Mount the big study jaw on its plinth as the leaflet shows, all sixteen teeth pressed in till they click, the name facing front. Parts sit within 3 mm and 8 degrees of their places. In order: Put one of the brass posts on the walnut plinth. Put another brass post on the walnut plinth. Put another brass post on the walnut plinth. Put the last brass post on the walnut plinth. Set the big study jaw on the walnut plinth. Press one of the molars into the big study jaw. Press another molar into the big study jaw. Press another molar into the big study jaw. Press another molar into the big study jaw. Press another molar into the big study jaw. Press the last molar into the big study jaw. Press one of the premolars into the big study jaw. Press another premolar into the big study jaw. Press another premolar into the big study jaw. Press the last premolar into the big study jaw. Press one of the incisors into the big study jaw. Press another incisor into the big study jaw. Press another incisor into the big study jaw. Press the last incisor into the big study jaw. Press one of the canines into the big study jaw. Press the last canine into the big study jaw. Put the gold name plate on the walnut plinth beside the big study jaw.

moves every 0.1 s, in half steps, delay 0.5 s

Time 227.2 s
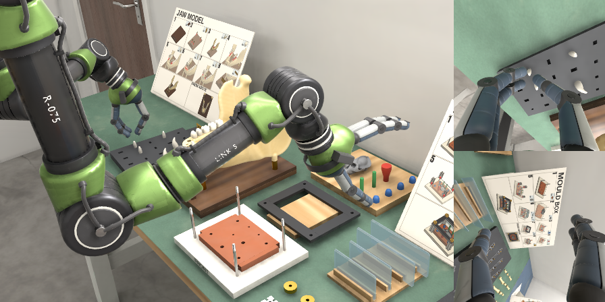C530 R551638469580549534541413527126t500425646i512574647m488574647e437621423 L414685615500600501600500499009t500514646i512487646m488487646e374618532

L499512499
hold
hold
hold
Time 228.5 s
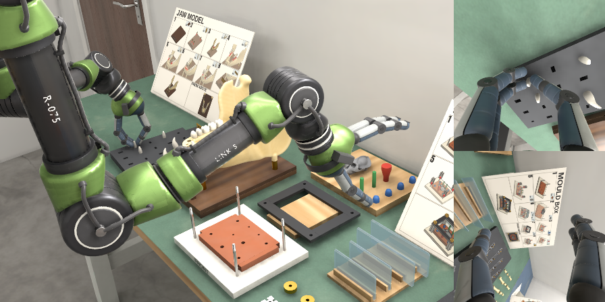C530 R551638470580549534541413527126t500425646i512574647m488574647e437621423 L414694615500600501600500499003t500509644i512487646m488490645e375618534

hold
hold
L500494497
L500490497
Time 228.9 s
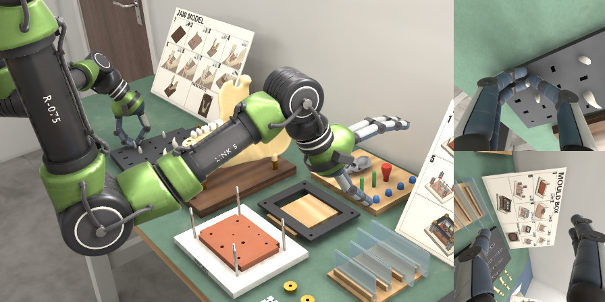C530 R551638469580549534541413527126t500425646i512574647m488574647e437621423 L414694615500600501600500499001t500507644i512487646m488490645e375618534

L500484497
L499478499
L501468496
L504460490
L514448474
L526438456500502500500
L543428436500504500500
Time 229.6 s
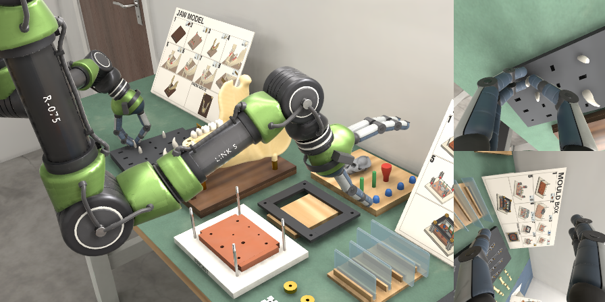C530 R551638470580549534541413527126t500425646i512574647m488574647e437621423 L414693615500600501600500499001t500507643i512487646m488490645e375618533

L554424421500504500500
L564424411500506500500
L566426406
L569430403499506499500
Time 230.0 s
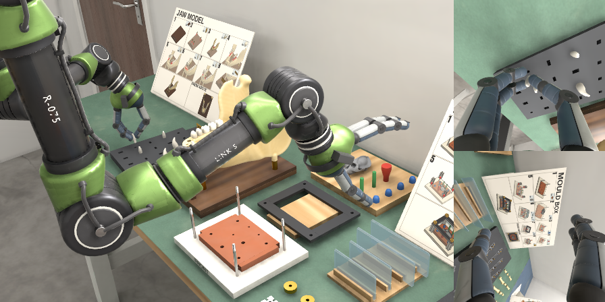C530 R551638470580549534541413527126t500425646i512574647m488574647e437621423 L415686613500600501600500499001t500507643i512487646m488490645e374619529

L572434403
L573438401499506499500
L573442398
L575448397499506499500
